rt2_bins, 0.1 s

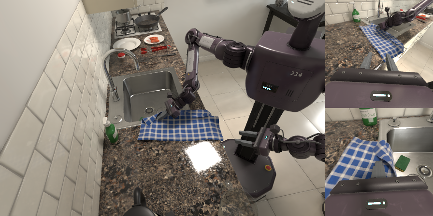R 373 -495 931, 64 -52 -56, -64 -77 0, 0. L 355 -59 1047, -1 -91 -41, -100 1 0, 40. Camera 884 -22 1733, -52 -45 -72, -58 81 -9

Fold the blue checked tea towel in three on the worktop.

0 131 121 128 128 128 128 255 127 128 128 128 128 128 161
